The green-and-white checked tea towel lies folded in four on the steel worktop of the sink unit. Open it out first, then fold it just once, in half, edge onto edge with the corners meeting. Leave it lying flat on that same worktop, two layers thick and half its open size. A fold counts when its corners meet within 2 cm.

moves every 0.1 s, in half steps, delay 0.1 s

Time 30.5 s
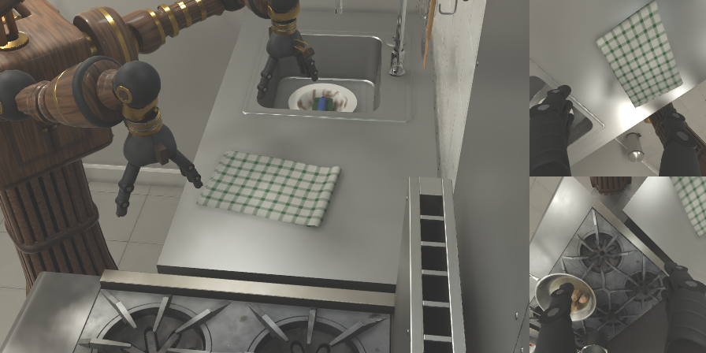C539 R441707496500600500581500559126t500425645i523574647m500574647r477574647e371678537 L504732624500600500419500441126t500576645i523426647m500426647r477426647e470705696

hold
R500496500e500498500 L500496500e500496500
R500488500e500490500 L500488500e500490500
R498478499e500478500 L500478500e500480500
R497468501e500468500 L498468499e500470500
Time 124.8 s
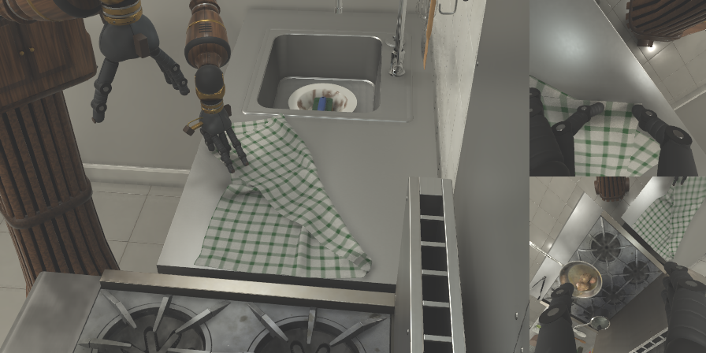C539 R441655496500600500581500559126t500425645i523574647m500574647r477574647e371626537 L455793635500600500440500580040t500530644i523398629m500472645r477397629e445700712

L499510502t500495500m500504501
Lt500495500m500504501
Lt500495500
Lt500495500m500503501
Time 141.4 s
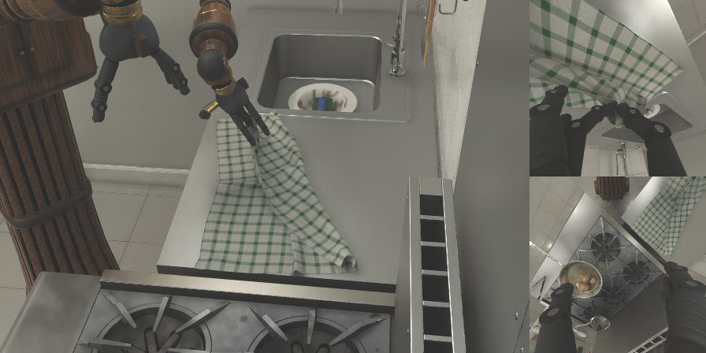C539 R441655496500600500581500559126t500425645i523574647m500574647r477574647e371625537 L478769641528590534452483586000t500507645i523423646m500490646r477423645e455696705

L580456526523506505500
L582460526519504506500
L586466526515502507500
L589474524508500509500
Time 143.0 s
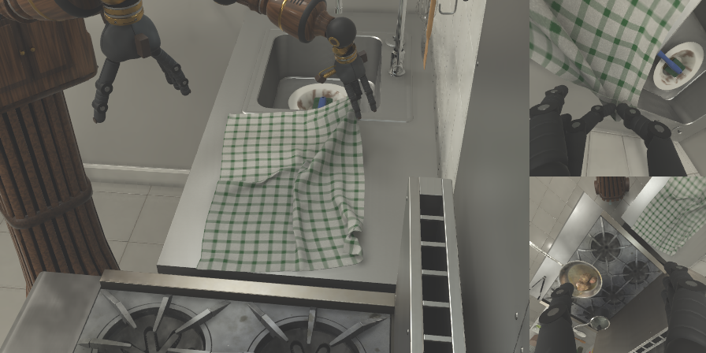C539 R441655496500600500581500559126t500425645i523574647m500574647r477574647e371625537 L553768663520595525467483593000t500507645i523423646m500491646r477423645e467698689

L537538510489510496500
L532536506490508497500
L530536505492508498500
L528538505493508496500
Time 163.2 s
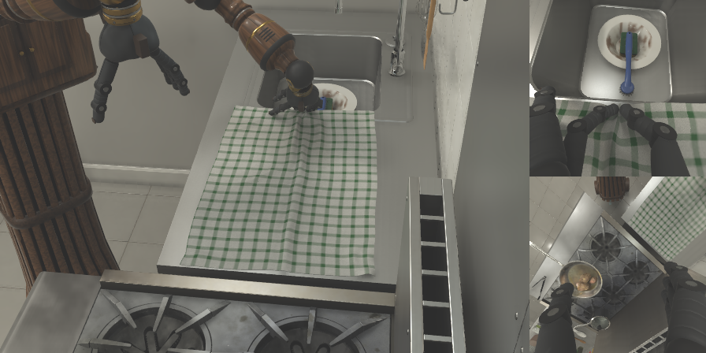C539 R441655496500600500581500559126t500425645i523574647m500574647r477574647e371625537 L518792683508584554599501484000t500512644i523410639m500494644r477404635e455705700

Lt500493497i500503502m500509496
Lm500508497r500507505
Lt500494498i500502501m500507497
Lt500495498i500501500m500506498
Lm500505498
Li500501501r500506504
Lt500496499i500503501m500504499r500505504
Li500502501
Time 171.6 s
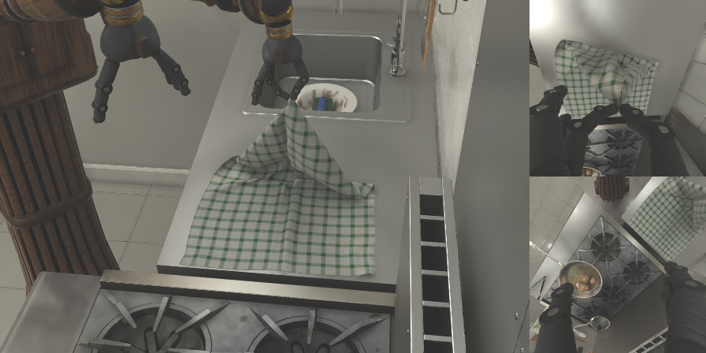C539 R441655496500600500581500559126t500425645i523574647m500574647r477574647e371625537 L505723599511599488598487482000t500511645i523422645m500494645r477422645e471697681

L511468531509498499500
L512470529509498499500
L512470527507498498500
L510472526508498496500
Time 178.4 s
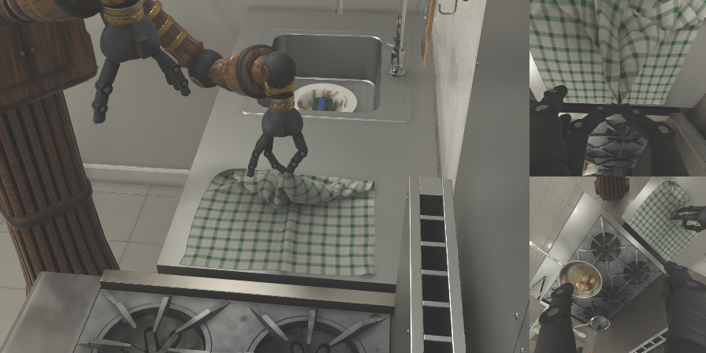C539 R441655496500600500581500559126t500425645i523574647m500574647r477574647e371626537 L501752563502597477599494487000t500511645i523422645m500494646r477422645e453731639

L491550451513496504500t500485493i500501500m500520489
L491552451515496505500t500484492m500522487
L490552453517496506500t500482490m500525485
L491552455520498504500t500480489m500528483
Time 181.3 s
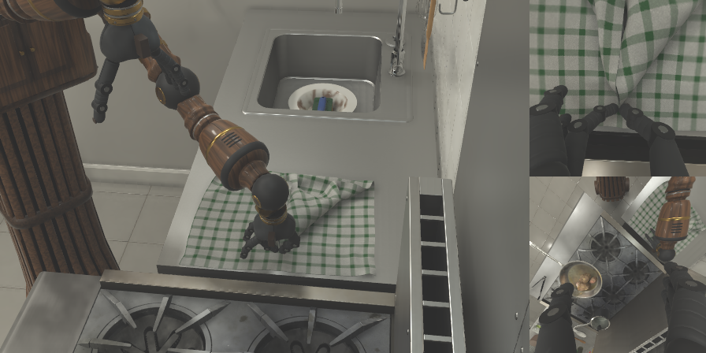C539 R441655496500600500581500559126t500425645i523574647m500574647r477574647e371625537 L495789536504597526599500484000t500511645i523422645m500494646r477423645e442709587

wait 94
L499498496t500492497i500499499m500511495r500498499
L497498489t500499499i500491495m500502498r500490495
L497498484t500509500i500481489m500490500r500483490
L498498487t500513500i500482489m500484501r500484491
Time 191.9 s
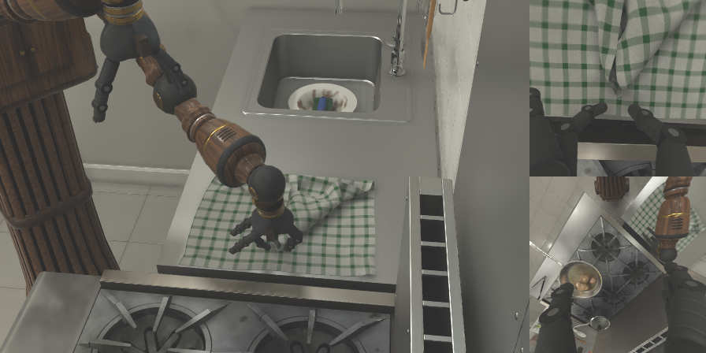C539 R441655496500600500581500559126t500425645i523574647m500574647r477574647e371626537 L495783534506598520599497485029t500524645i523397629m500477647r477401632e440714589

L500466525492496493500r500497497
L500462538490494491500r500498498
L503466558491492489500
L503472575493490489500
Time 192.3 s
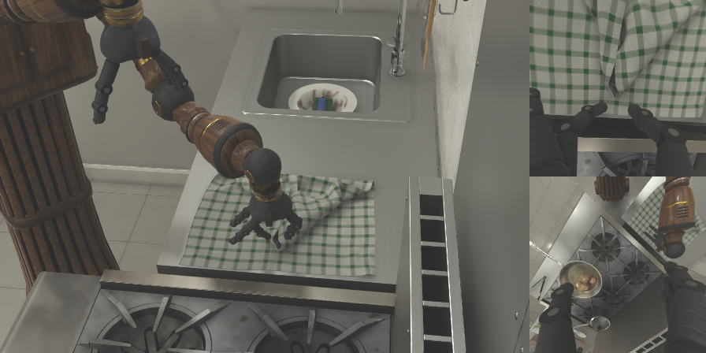C539 R441655496500600500581500559126t500425645i523574647m500574647r477574647e371626537 L495777538511598515599491489030t500524645i523397629m500477647r477401632e437725597

L505478583494490487500
L507482584494490486500r500497498
L506488573494488487500
L504492560492488491500r500496496
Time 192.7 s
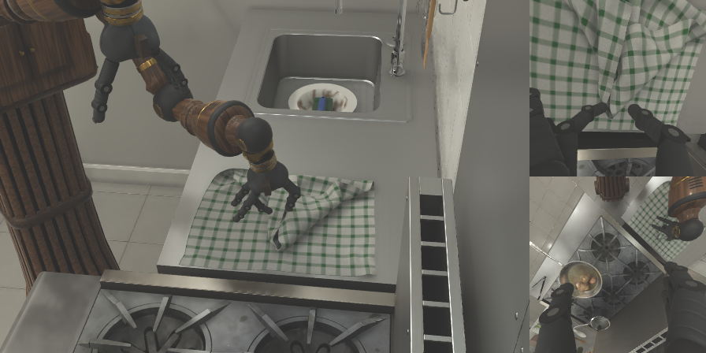C539 R441655496500600500581500559126t500425645i523574647m500574647r477574647e371626537 L497771555520598510598480497030t500524645i523397629m500477647r477402633e434737615

L503496543491486495500r500497497
L503498530490484497500
L503498522491482501500
L502500520491482503500
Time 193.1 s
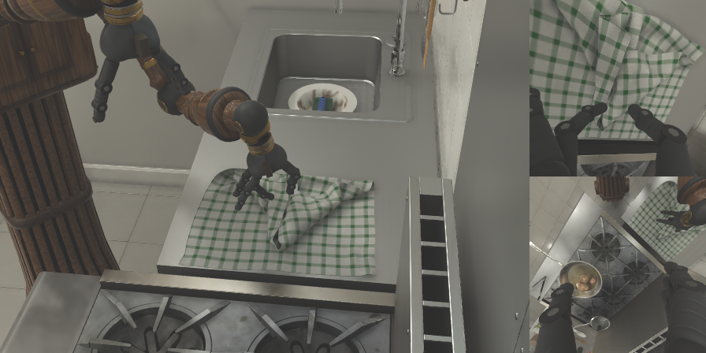C539 R441655496500600500581500559126t500425645i523574647m500574647r477574647e371626537 L497770565524597505597476509030t500524645i523397629m500477647r477398630e435741628

L502500520491480503500
L500502519492476506500
L503500518491474508500
L503500518491472508500
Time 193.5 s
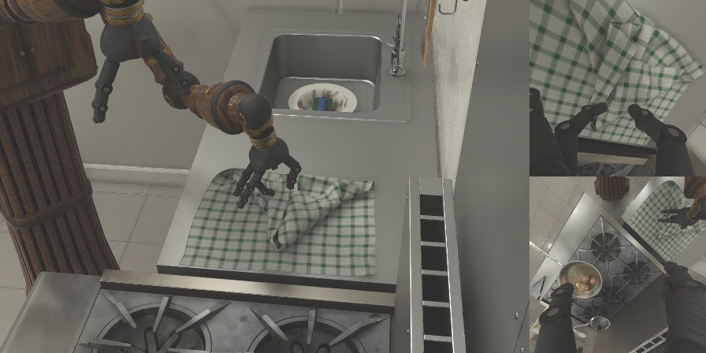C539 R441655496500600500581500559126t500425645i523574647m500574647r477574647e371626537 L498771570520598502594480526030t500524645i523397629m500477647r477398629e438740634

L503502518492472506500
L503502518494472506500
L502502520493470508500
L502502520493468508500
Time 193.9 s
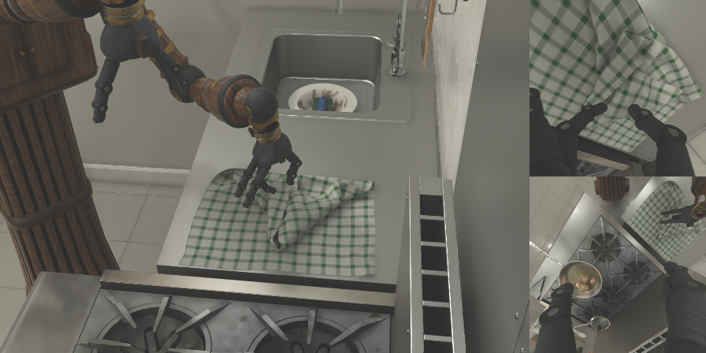C539 R441655496500600500581500559126t500425645i523574647m500574647r477574647e371626537 L498771573515599500587487547030t500524645i523397629m500477647r477398629e441739639

L503504518496468507500
L503502518496468507500
L501502517498468508500
L503502518498466508500
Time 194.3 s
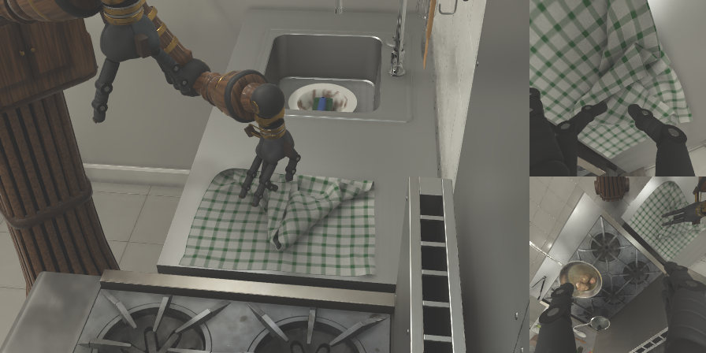C539 R441655496500600500581500559126t500425645i523574647m500574647r477574647e371626537 L499772577510600499574494567030t500524645i523397629m500477647r477398629e444738644

L503502518498466508500
L503502518500466506500
L501504517502466507500
L503502518502466507500
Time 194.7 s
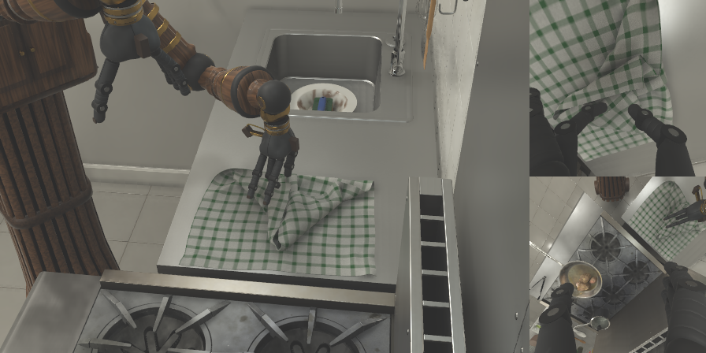C539 R441655496500600500581500559126t500425645i523574647m500574647r477574647e371626537 L499772581504600500554498584030t500524645i523397629m500477647r477398629e447736648

L503502516502466507500
L501502515503468505500
L501502517501468503500
L501502517498470499500
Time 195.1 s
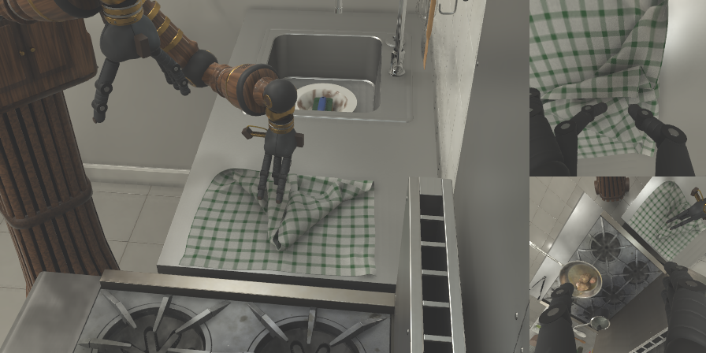C539 R441655496500600500581500559126t500425645i523574647m500574647r477574647e371626537 L500773585499600502530498595030t500524645i523397629m500477647r477398629e449734649

L501500511497482497500
hold
L499500502500498500500
hold
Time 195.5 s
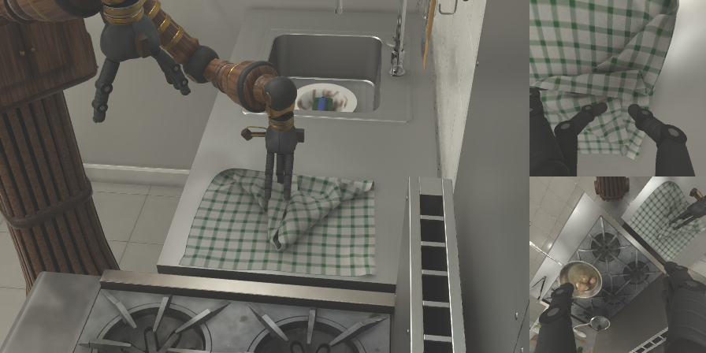C539 R441655497500600500581500559126t500425645i523574647m500574647r477574647e371626537 L500774587500600500516500599030t500524645i523397629m500477647r477398629e449734653

hold
L504510508500516500500
L506522514500530500500
L507526517500534500500
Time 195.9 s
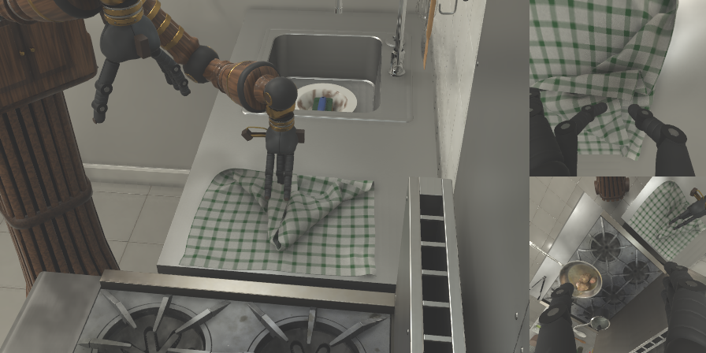C539 R441655496500600500581500559126t500425645i523574647m500574647r477574647e371626537 L500775588500600501520499598030t500524645i523397629m500477647r477398629e449734654

L508524515500532500500
L506526513500528500500
L505528510500524500500
L502528507498514499500
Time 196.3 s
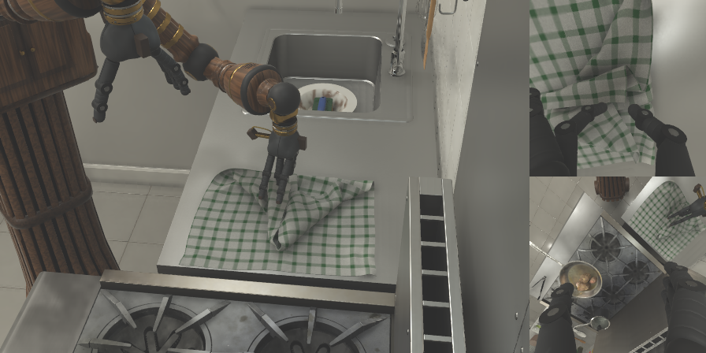C539 R441655496500600500581500559126t500425645i523574647m500574647r477574647e371626537 L502781591500600501543499590030t500524645i523397629m500477647r477398629e449734656

L499526502
L500526500
L499524502
L499514502
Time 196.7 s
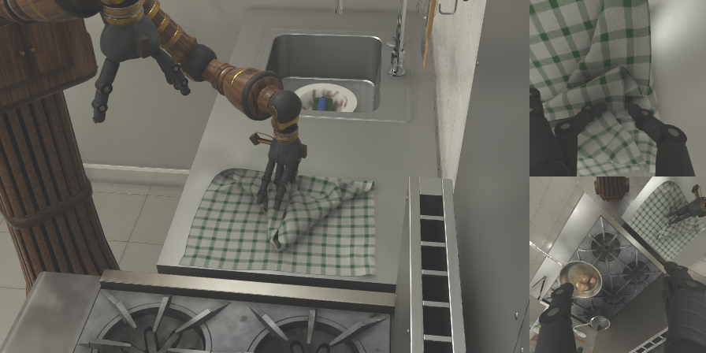C539 R441655496500600500581500559126t500425645i523574647m500574647r477574647e371626537 L503787592500600500548500587030t500524645i523397629m500477647r477398629e447735657

hold
hold
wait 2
L497500497t500496500m500504500
L495500496t500495500m500505500
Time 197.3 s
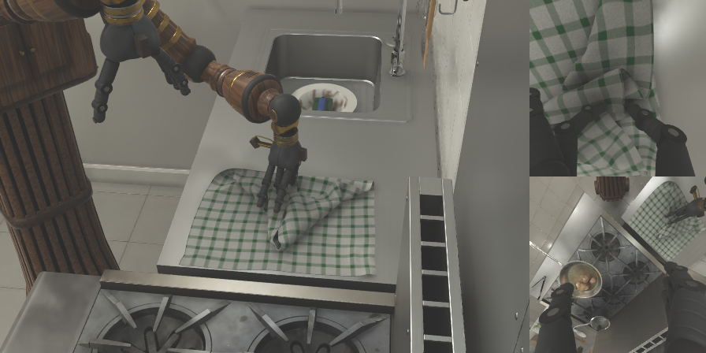C539 R441655496500600500581500559126t500425645i523574647m500574647r477574647e371626537 L503789592500600500548500588030t500524645i523397629m500477647r477398629e446736657

L495500496m500505500
L497500497t500495500m500505500
L497500497t500495500m500505500
L497500497m500505500
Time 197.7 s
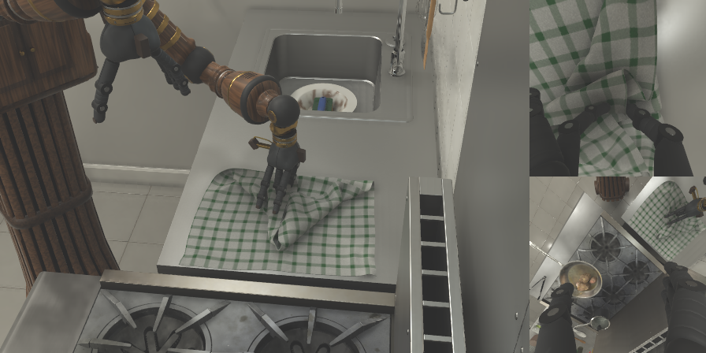C539 R441655496500600500581500559126t500425645i523574647m500574647r477574647e371626537 L502789591500600500548500588020t500520645i523397629m500482647r477398629e446736656

L497498497t500495500m500505500
L496498499t500495500m500505500
L496500499m500505500
L495500496t500495500m500505500
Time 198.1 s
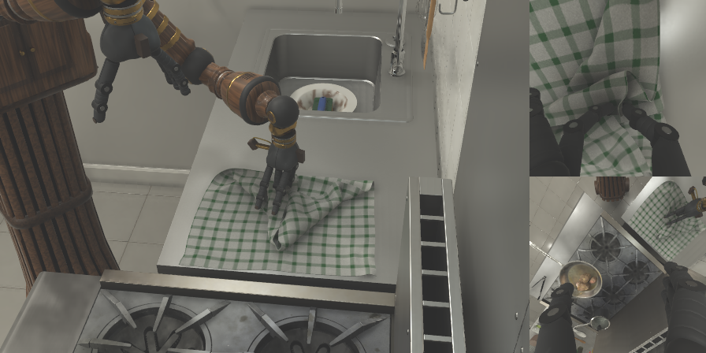C539 R441655496500600500581500559126t500425645i523574647m500574647r477574647e371626537 L501789590500600500548500588009t500515645i523397629m500488647r477398629e445736655

Lt500495500m500505500
Lm500506500
Lt500495500m500506500
Lt500495500m500507499
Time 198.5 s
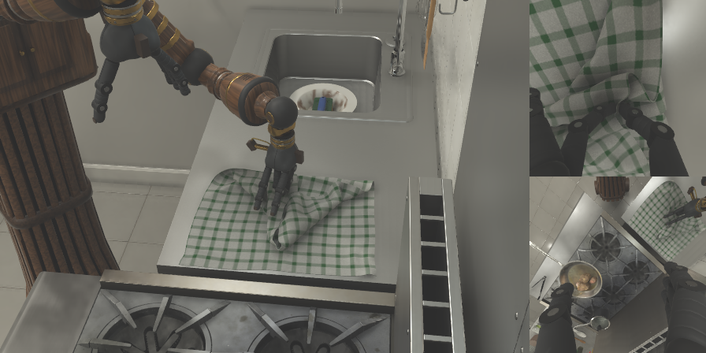C539 R441655496500600500581500559126t500425645i523574647m500574647r477574647e371626537 L501789590500600500548500588000t500510645i523397629m500492647r477398629e445737655

Lt500494500m500507499
Lt500496498m500508497
Lt500489495i500504503m500518491r500504503
Lt500483491i500506505m500527485r500506505
Lt500481490i500506505m500529483r500506505
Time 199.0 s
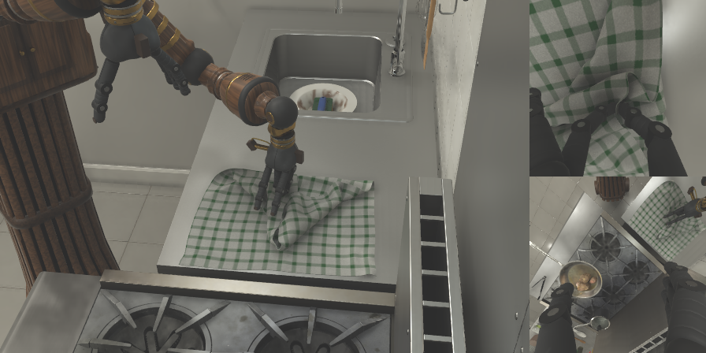C539 R441655496500600500581500559126t500425645i523574647m500574647r477574647e371626537 L501789590500600500548500588000t500509646i523399631m500494648r477400631e445737655

Li500506505r500506505
L500500500502500501500i500506505r500506505
Li500507505r500507505
L498498499i500507504r500507504
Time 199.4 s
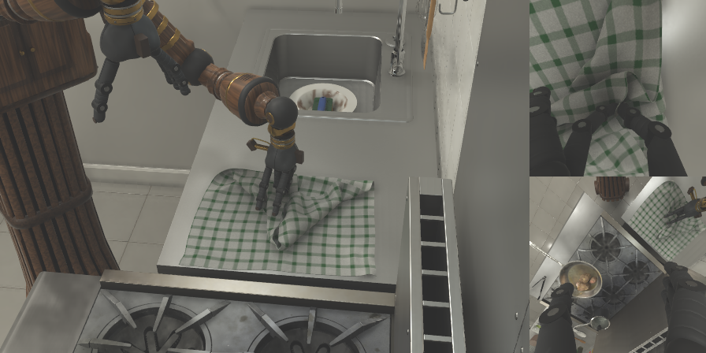C539 R441655496500600500581500559126t500425645i523574647m500574647r477574647e371626537 L501789590500600501548499588000t500508645i523406636m500495648r477406637e445737655

L494484500i500507504r500507504
L490470499498502499500i500507504r500507504
L483460494498504499500i500507504r500507504
L472456489497504503500i500507504r500507504
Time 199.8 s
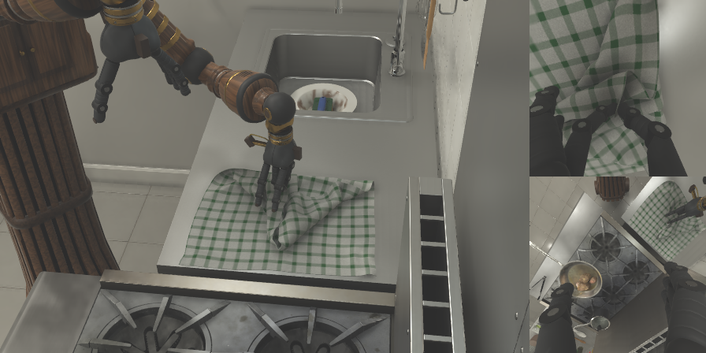C539 R441655496500600500581500559126t500425645i523574647m500574647r477574647e371626537 L499785589501600500549500587000t500508645i523414641m500495648r477415642e445736656

L463456484496506505500i500506503
L463460484497506503500r500504502
L476474488i500503501
L493490496499502502500
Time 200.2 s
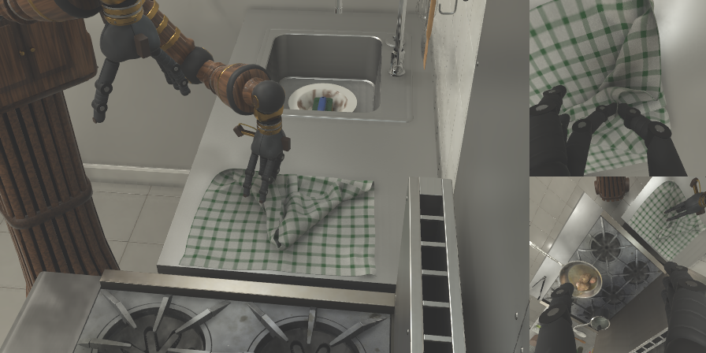C539 R441655496500600500581500559126t500425645i523574647m500574647r477574647e371626537 L492776586499600498553503585000t500508645i523421645m500495648r477421645e445736656

hold
hold
hold
hold
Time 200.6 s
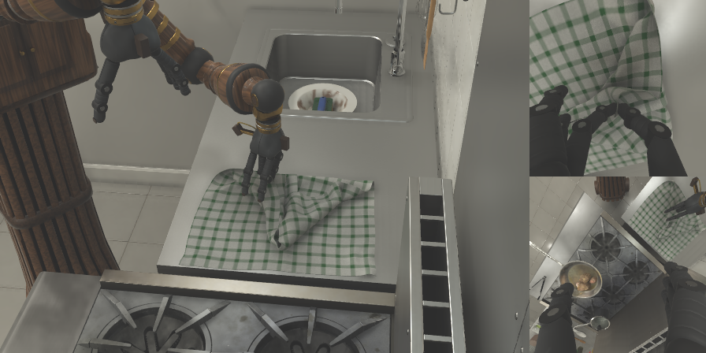C539 R441655496500600500581500559126t500425645i523574647m500574647r477574647e371626537 L492775586498600497553503585000t500508645i523422645m500495648r477422645e445736656

L483492488496516499500
L470486476493532496500
L466484470491536495500
L466484470491536495500
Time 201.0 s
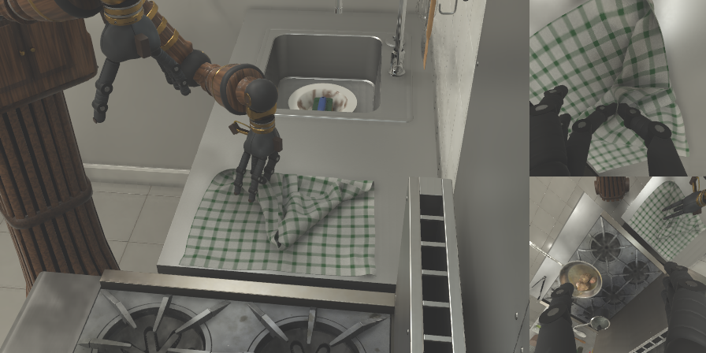C539 R441655496500600500581500559126t500425645i523574647m500574647r477574647e371626537 L488774582499600494566505575000t500508645i523422645m500495648r477422645e443738655

L467484473489534494500
L467486473489534494500
L467486473491534495500
L467486471490534497500
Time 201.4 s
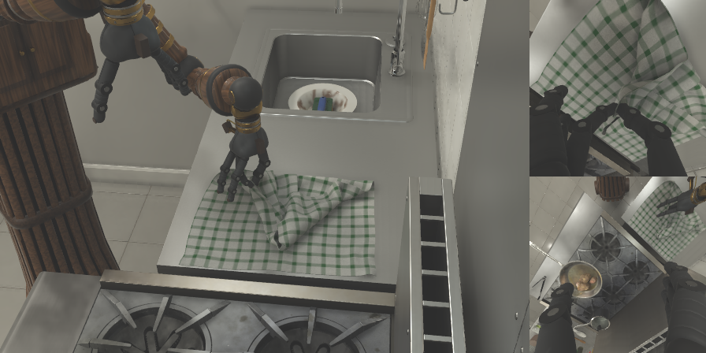C539 R441655496500600500581500559126t500425645i523574647m500574647r477574647e371626537 L480770576501599487583507555000t500508645i523422645m500495648r477422645e439741653

L467486471490534497500
L467488471491532495500
L467492471490530497500
L467496471492530499500
